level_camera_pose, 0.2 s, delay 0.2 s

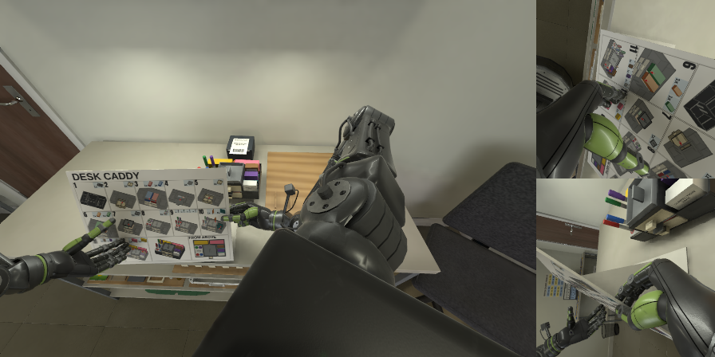R -126 484 297, -94 -14 -32, -35 47 81, 0, tips 15 38 124, 23 52 125, 5 52 124, -10 43 56, -22 41 51. L -409 478 239, 54 20 82, 28 -96 4, 96, tips 15 12 123, 21 -106 124, 4 -106 125, -13 -107 122, -28 -104 102. Base. Head -58 47. Camera 620, 0 73 68, 100 0 0
R469621324406486468465547581000t500500500i500500500m500500500r500500500l500500500 L398619310554520582528404504096t500500500i500500500m500500500r500500500l500500500 B500500500 E500500

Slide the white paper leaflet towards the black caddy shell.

Rt502518493i498492496m500490495 L397620315554520582528404504096
